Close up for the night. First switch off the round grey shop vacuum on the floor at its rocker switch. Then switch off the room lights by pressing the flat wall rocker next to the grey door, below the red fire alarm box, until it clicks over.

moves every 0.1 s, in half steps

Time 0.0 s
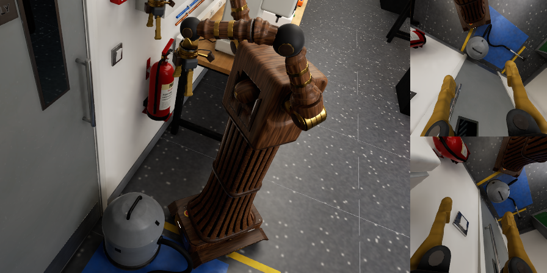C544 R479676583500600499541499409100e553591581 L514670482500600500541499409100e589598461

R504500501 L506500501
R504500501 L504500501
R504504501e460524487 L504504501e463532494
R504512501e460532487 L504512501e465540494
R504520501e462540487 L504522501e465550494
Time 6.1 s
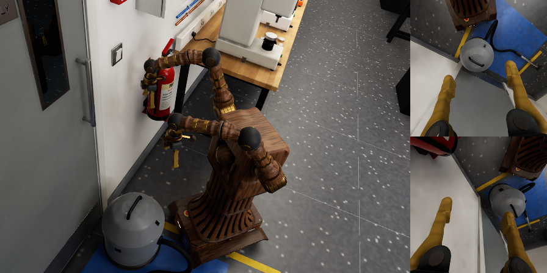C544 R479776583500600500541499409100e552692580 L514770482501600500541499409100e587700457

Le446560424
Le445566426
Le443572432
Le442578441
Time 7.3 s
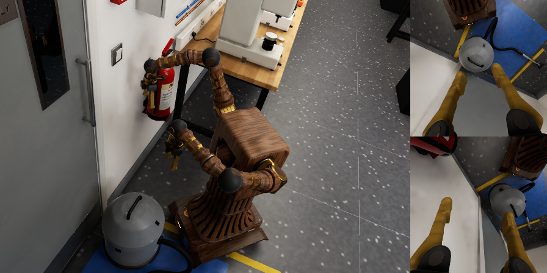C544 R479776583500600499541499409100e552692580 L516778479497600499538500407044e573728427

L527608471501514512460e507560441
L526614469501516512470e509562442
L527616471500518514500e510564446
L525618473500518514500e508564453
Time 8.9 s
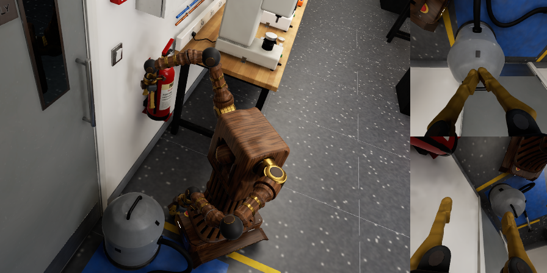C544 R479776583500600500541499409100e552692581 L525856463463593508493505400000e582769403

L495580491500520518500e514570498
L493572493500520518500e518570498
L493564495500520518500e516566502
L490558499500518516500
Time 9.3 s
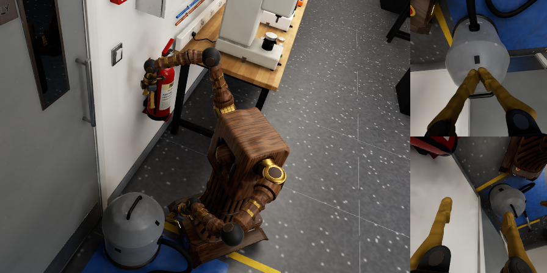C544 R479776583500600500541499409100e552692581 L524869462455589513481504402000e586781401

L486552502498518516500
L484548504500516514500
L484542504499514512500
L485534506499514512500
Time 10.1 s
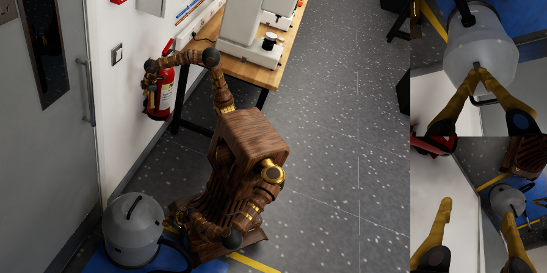C544 R479776583500600500541499409100e552692581 L519882463446582520465500406000e588792404

hold
hold
hold
hold
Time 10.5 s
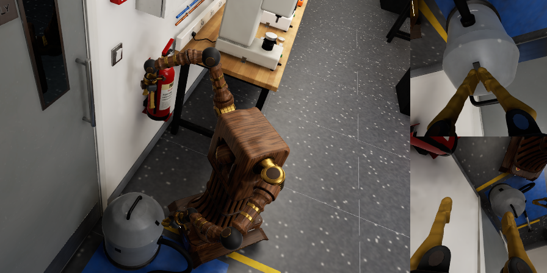C544 R479776583500600500541499409100e552692581 L518882463446582520465500406000e588792404

L504498501
L506498501
hold
hold
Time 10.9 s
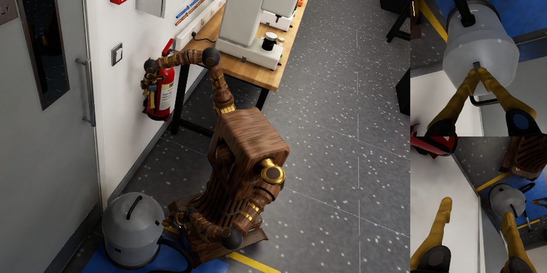C544 R479776583500600500541499409100e552692581 L519882463446582520465500406000e588792404

hold
L502506504
L503514508
L501524510
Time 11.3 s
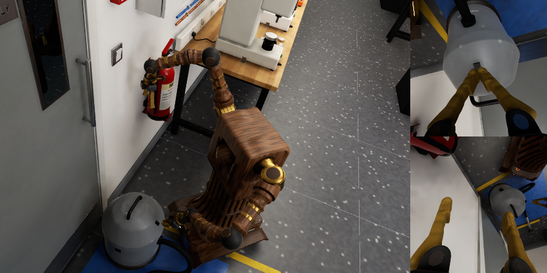C544 R479776583500600500541499409100e552692581 L519883463446582520465500406000e588793404

L499530510
L497532508
L495532509
L493530509
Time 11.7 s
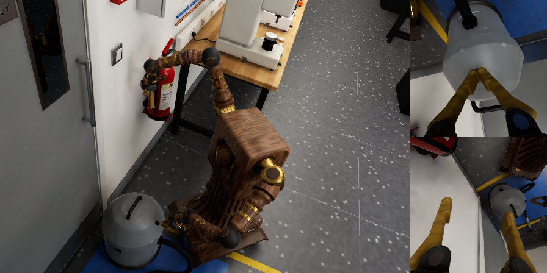C544 R479776583500600500541499409100e552692581 L518888464446582520465500406000e587797407

L493526509
L495522507
L495514505
hold
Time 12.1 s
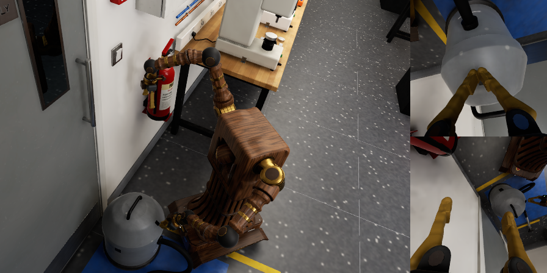C544 R479776583500600500541499409100e552692581 L516892465446582520465500406000e586800409

hold
hold
L504500501
hold
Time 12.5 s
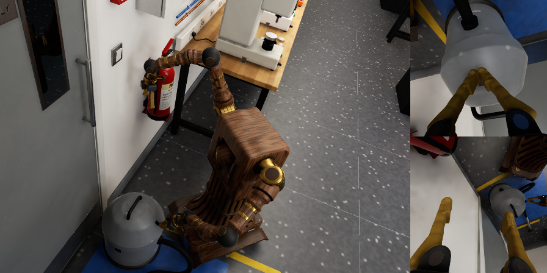C544 R479776583500600500541499409100e552692581 L516893466446582520465500406000e586800410

hold
L502500502
L500502504
L499502504
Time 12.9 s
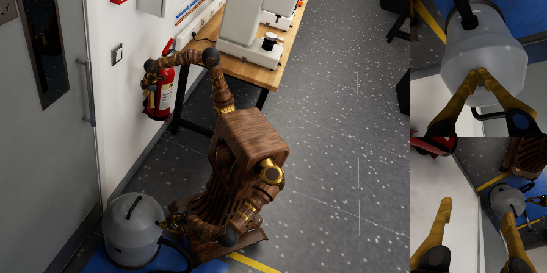C544 R479776583500600500541499409100e552692581 L516893466446582520465500406000e586800410

L499504504
L496504502
L496504502
L496504502
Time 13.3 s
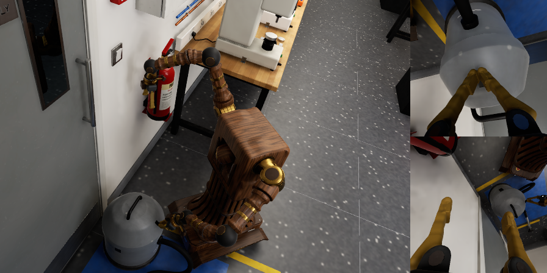C544 R479776583500600500541499409100e552692581 L515894466446582520465500406000e585801411

L496504502
L495504505
L493506505
hold
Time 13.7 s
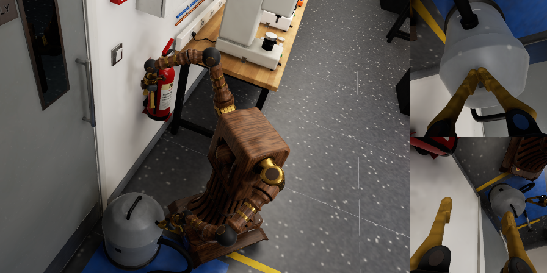C544 R479776583500600500541499409100e552692581 L515894466446582520465500406000e585801411

hold
hold
L497502504
L502498502
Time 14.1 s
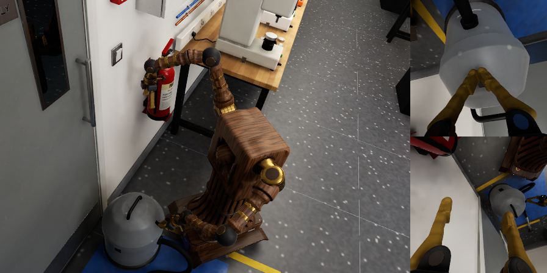C544 R479776583500600500541499409100e552692581 L515894466446582520465500406000e585801411

L508494499
L512490499
L512492503505502505500e522522495
L508496503508502513500e552554494
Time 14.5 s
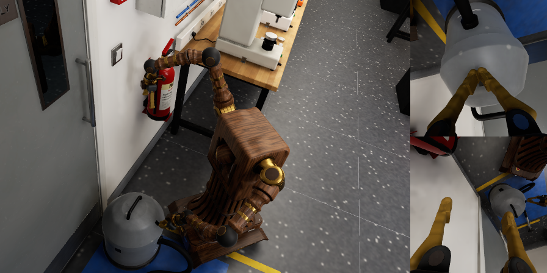C544 R479776583500600500541499409100e552692581 L515893466445581520465500406000e586801410

L507502505511502521500e595598502
L504500501509500525500e623624519
L503502496510500529500e636630540
L505502489510498531500e626616555
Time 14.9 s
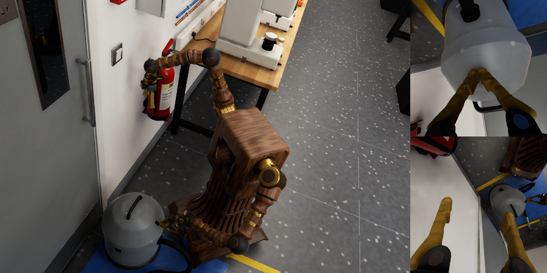C544 R479776583501600500541499409100e552692581 L515893468437573526464501407000e605819411

L504504487510498531500e600588556
L503502490509498527500e571562550
L503500494507498521500
hold
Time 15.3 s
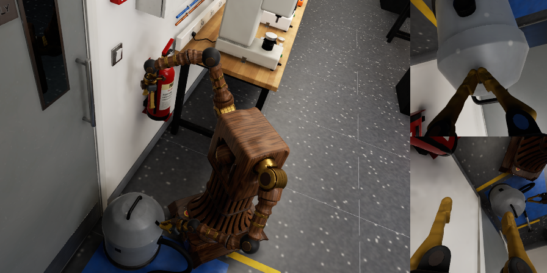C544 R479776583501600500541499409100e552692581 L516893466427561529464501407000e621831419

hold
L502500502
hold
hold
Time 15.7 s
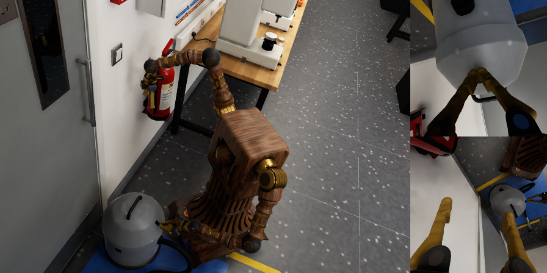C544 R479776583500600500541499409100e552692581 L516893466425559529464500407000e622832420

hold
hold
hold
L500496504
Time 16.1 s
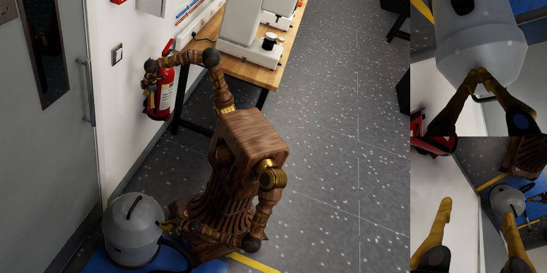C544 R479776583500600500541499409100e552692581 L516893465425559529464500407000e622832420

hold
hold
L502498502
hold
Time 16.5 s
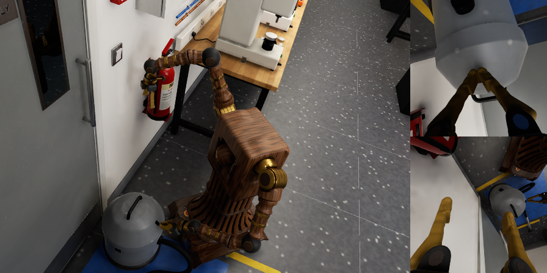C544 R479776583500600500541499409100e552692581 L515893466425559529464500407000e622832420

hold
L500500502
L500502504
L499502504e483502510
L500502504e485504512
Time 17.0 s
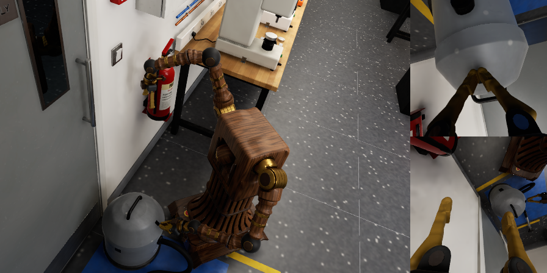C544 R479776583500600500541499409100e552692581 L515894466425559529464500407000e622833421

L499502506e486504514
L499504506e483504512
L497504504e481504512
L497504504e481504510
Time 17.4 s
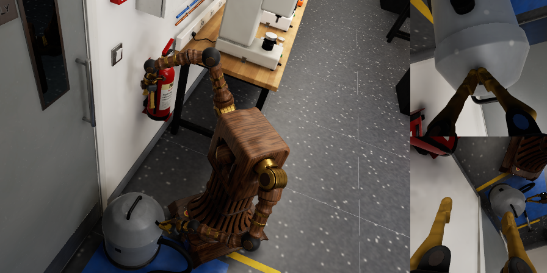C544 R479776583500600500541499409100e552692581 L514894466425559529464500407000e622834423

L497504504e481504510
L495504505e479504511
Le477502509
hold
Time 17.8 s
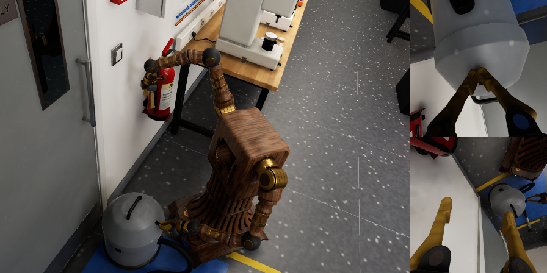C544 R479776583500600500541499409100e552692581 L514894466424559529464500407000e623835424

hold
hold
L500500504
L504496501
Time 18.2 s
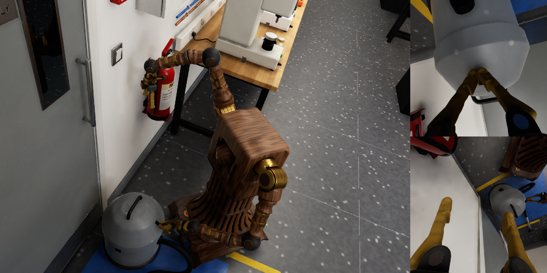C544 R479776583500600500541499409100e552692581 L514894466424559529464500407000e623835425

L510492501
L514488500
L512484501
L504480501502500502500
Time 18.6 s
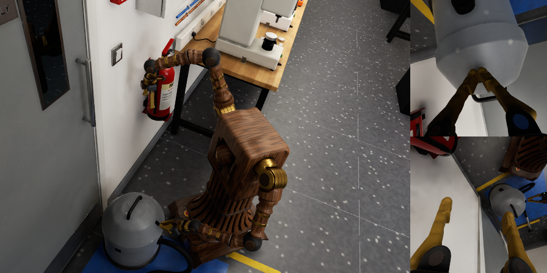C544 R479776583500600500541499409100e552692581 L516893466425559529464500407000e625835424

L498478502502500504500
L494476503503500506500
L491474505503500508500
L487474508503500508500
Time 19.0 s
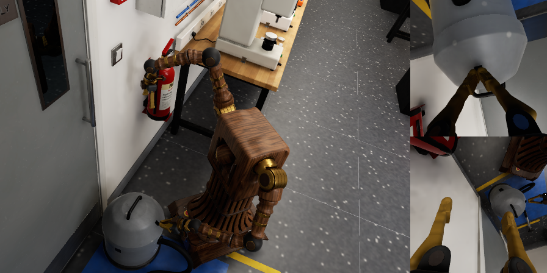C544 R479776583500600500541499409100e552692581 L514889466423556530464501407000e625834423

L483474510503500508500
L479474511
L481478508503500506500
L483482508
